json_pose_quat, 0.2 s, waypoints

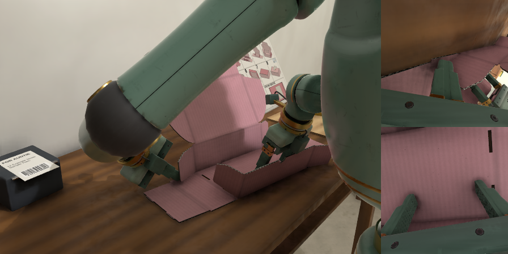R 331 43 17, 34 9 -93, 24 -97 0, 89. L 393 271 22, 12 -74 -66, 11 -65 75, 0. Base. Camera -317 619 463, 81 -44 -38, -48 -88 0
{"right": {"position": [0.331, 0.043, 0.017], "rotation": [0.022, -0.976, -0.119, -0.179], "gripper": 0.089}, "left": {"position": [0.393, 0.271, 0.022], "rotation": [0.410, 0.909, 0.075, 0.034], "gripper": 0.000}, "base": [0.000, 0.000, 0.000]}

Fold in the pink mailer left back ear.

{"right": {"position": [0.331, 0.042, 0.004], "rotation": [0.020, -0.978, -0.114, -0.174]}, "left": {"position": [0.389, 0.268, 0.021], "rotation": [0.404, 0.911, 0.073, 0.031]}}
